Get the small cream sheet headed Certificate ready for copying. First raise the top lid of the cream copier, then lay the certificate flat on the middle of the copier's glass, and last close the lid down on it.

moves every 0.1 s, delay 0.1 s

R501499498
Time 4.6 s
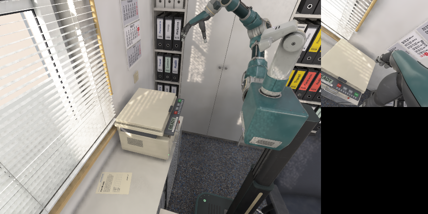C537 R545565484500600500404500528096t515488623i521606624m504606625r487607622l472604602e636557500

R501500499
R502502501501500500500
R503505504502499499500
R504507509503498499500e506507503
R505511514503497498500
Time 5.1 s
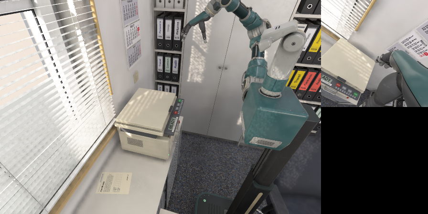C537 R545566485501600501404500527096t515488623i521606624m504606625r487607622l472604602e637558500

R507514517504496498500e510511505
R509519521505495497500e511513505
R510522523507494496500e512515506
R511526525507493495500e511518508
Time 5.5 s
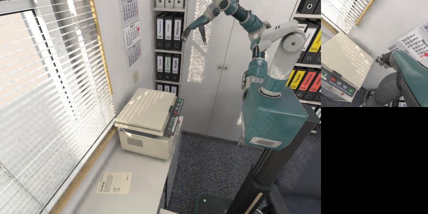C537 R548572493504600507402502522096t515488623i521606624m504606625r487607622l472604602e640562502

R511530527508491494500e511521509
R512535527508489493500e511524509
R511539525509487493500e511526509
R510542522509485492500e509527510
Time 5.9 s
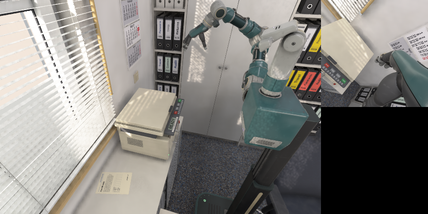C537 R552585505510598518401509510096t515488623i521606624m504606625r487607622l472604602e645570505

R509546519508482491500e507529510
R507549516508480491500e504531510
R503550511509477491500
R500551505509475491500
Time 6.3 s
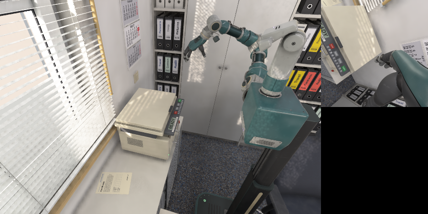C537 R556604515515593533403521486096t515488623i521606624m504606625r487607622l472604602e648581509

R497552500509473491500e496530509
R494550495509470491500e493528508
R491547491510467491500e490527508
R488544488511465492500e487526508
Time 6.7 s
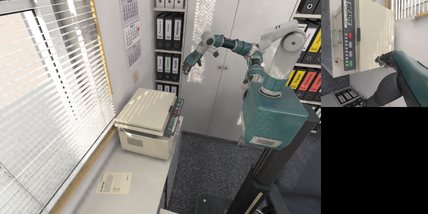C537 R555626517510586550419536454096t515488623i521606624m504606625r487607622l472604602e646594513

R485539484512464493500
R484536480513463493500
R483532477514462493500
R482527475514462494500
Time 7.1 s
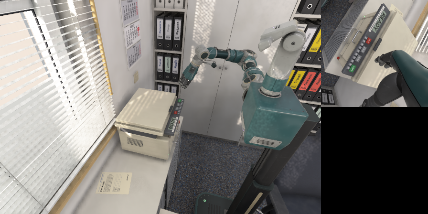C537 R548643512489576564456554429096t515488623i521606624m504606625r487607622l472604602e638605516

R481523474513463495500
R482520473513464495500e478513503
R483516472513465496500e480499503
R485512473513467497500e483490503
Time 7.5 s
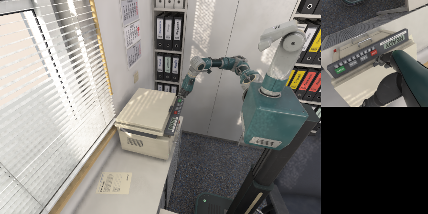C537 R539653502459565564501570429096t515488623i521606624m504606625r487607622l472604602e628614518

R488511474512469496500
R489510476511472496500e482497501
R491509478510475497500
R493505481510479498500e488496501
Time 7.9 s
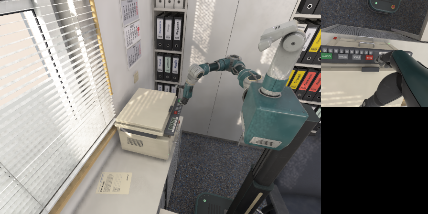C537 R532658491435557551533581451096t515488623i521606624m504606625r487607622l472604602e619613519

R496505483508482498500
R496502486507485499500
R498502489505489498500e494498500
R499501492503493499500
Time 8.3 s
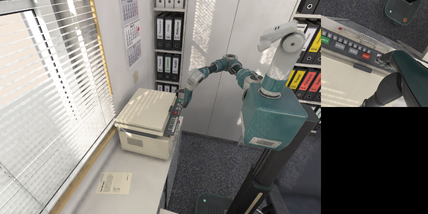C537 R528660484424553538546585472096t515488623i521606624m504606625r487607622l472604602e614612519

R499500495502496500500
hold
hold
hold
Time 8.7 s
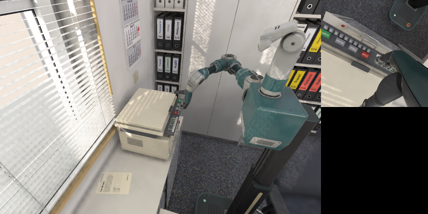C537 R528660482422553534548585478096t515488623i521606624m504606625r487607622l472604602e612611518

hold
hold
R502499498
R502499497
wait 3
R497510506501500502500
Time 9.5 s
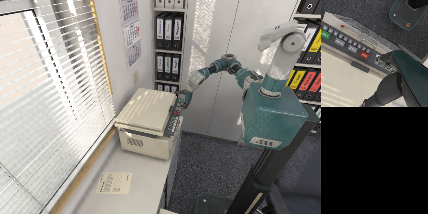C537 R528660482422553534548585478096t515488623i521606624m504606625r487607622l472604602e612611518

R494520514502500504500
R492526519502500505500
R491526519502500505500
R491523516502500504500
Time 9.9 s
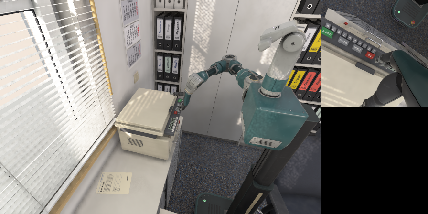C537 R525667487420549535544587480096t515488623i521606624m504606625r487607622l472604602e615613518

R490518512502500503500
R488512508501500502500
R487507505
R488501503
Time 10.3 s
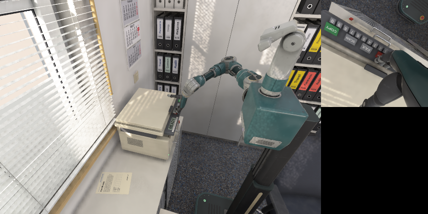C537 R521675493418544537540590482096t515488623i521606624m504606625r487607622l472604602e614616518

R490495502
R494486501
R497477499
R497464499
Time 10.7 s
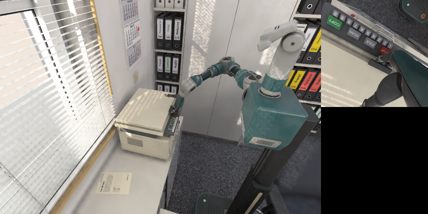C537 R516674495418545537541590482096t515488623i521609623m504607625r487609621l472604602e612616518

R495454499i500495502r500496501e500485501
R491447500i500494502
R487443501m500498501r500495502
R484443502501500502500i499493503m500497501r500494502
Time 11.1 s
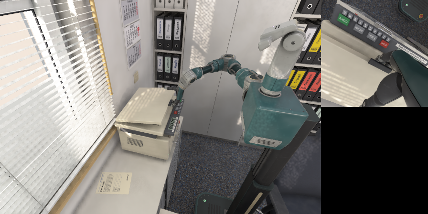C537 R515658495418545537541590482096t515488623i521609623m504608625r488610621l472604602e611611518

R482444503501500504500i499493503
R478445504501500505500i499492503r500494502
R474446505502500505500m500497500
R471448506502500505500i499493502m500496500r500495501e478484495
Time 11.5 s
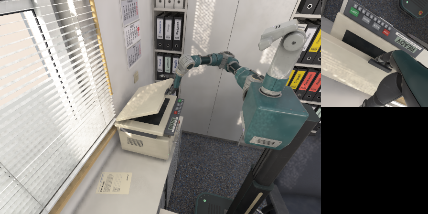C537 R508636497417542536538591483096t515488623i521607624m504608625r488608621l472604602e605606518

R468451507502501505500r500495501
R465454508502501506500m499496501
R463457509502500506500
R459460510503500506500
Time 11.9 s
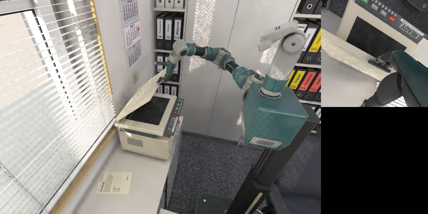C537 R496616500415537537534593485096t515488623i521604625m505606625r488606622l472604602e594600515

R455462510503501506500i500497501
R453466511502501506500i500498501r500497501
R453471511502500506500
R459477510502500505500i500499500r499498500
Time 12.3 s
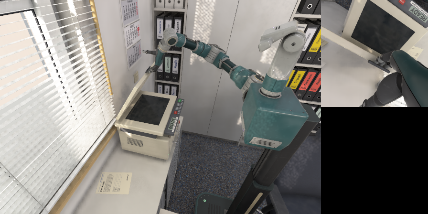C537 R478601505413532538529595487096t515488623i521603625m504605625r488605622l472604602e580594509

R466482508502500505500m499499501r499499500e478489484
R472486506i500501499
R477489505502501504500i500503499
R486493502i500504499r501500500
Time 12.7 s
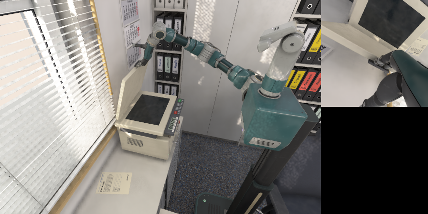C537 R463594509412528539525596488096t515488623i521601626m504606626r487605622l472604602e570589501

R494496500i500504498m499499500
Ri500504498r500501500
Ri500502499
R502500497i500501500m500497501
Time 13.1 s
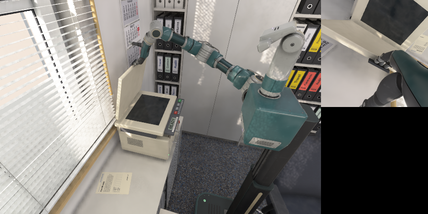C537 R460592510412526539524597489096t515488623i521605624m504608625r488606622l472604602e567588499

R512503492m500496501
R524506487
R538510480m500499500
R545513474499500500500m500502499
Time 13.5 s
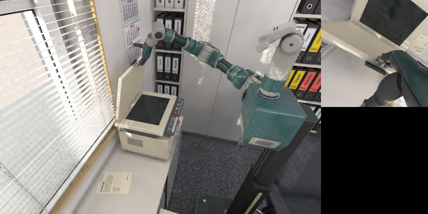C537 R464594508412525540523597490096t515488623i521606624m504604626r487606622l472604602e571590502

R545517468497501499500r500501500
R540520463494501498500e521507512
R533524454491502497500
R526527447489504496500
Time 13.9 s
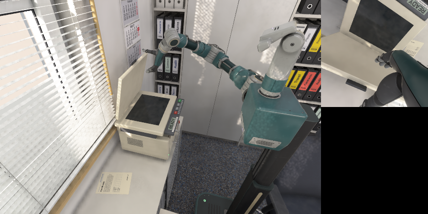C537 R482601496412527539523596485096t515488623i521606624m504606625r487607622l472604602e582594510

R520528443487504496500
R516528441486504496500
R515527441485505495500
R515527441485505495500
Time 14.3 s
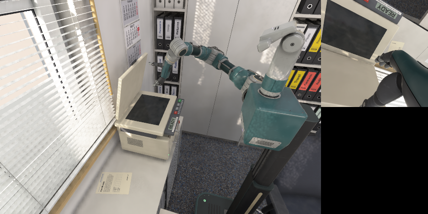C537 R491612474416538538526591468096t515488623i521606624m504606625r487607622l472604602e580597509

R515527443486504495500e482507491
R516527444486504496500
R515526444485504496500
R514527444485504496500
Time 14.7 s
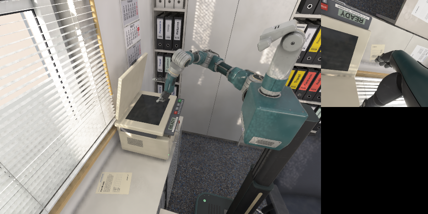C537 R498624450421551535529580448096t515488623i521606624m504606625r487607622l472604602e572600505

R513527445485505496500
R512528445485506495500
R508529445483508495500e479519481
R501531445482510495500
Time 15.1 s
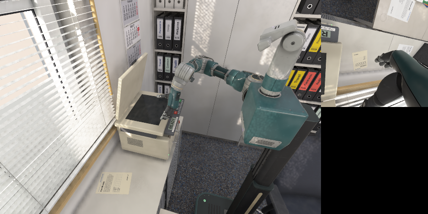C537 R503636427427563529529565430096t515488623i521606624m504606625r487607622l472604602e562607498

R493534449480514495500
R487536454478517495500
R481534460478519495500
R477532466479521494500
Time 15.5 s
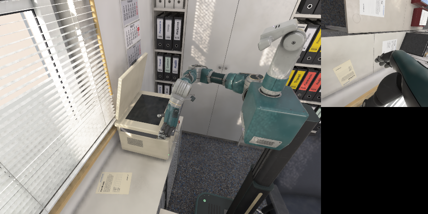C537 R501651405438575522517540410096t515488623i521606624m504606625r487607622l472604602e554619489

R472531470480522494500
R470531474480522495500
R471531478481523495500
R473531481482523495500
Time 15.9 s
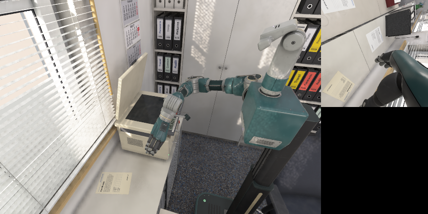C537 R491665392452586515489511401096t515488623i521606624m504606625r487607622l472604602e551634479

R475531483483524496500
R477531486484526497500
R480530488486527497500
R484529490487527497500e507532477
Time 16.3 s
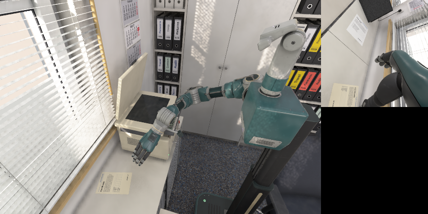C537 R481678385463592508455489411096t515488623i521606624m504606625r487607622l472604602e553648470

R487528491487527497500
R489528493488527497500
R491528495490528497500
R494528497491529497500
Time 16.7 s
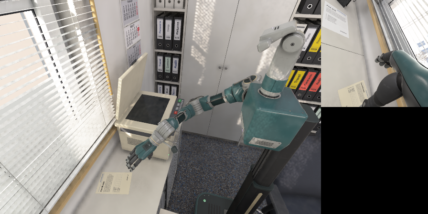C537 R475690380470596502425478438096t515488623i521606624m504606625r487607622l472604602e557661460

R496528498492529496500
R498527500492529496500
R499524501494526497500
R500519501496521498500e503505482
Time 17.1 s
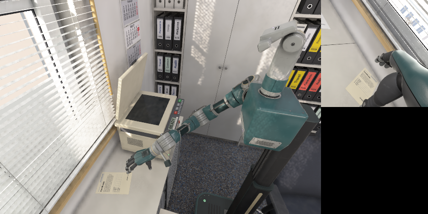C537 R473701379477597499405478477096t515488623i521606624m504606625r487607622l472604602e563672446

R500511501498512499500
hold
hold
hold
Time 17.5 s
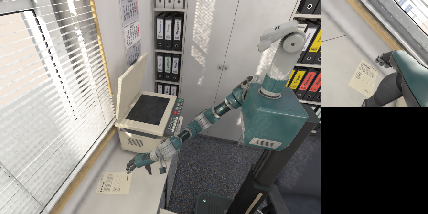C537 R473706379479598499402479497096t515488623i521606624m504606625r487607622l472604602e564673442

hold
hold
R500500500
R500500501
hold
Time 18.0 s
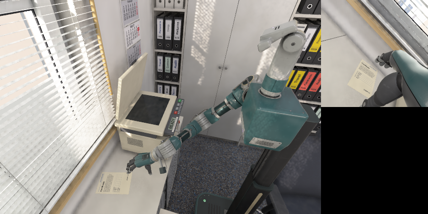C537 R473706379479598500402479497096t515488623i521606624m504606625r487607622l472604602e564673442

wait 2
R501501499
R501506499e499506500
R501514499e499514500
R501521500e499520500
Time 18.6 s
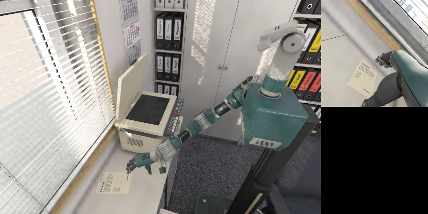C537 R473707380479598500402479497096t515488623i521606624m504606625r487607622l472604602e564674442

R501525500e500522499
R501525499e500522499
R501524499e500522499
R501521499e499521499
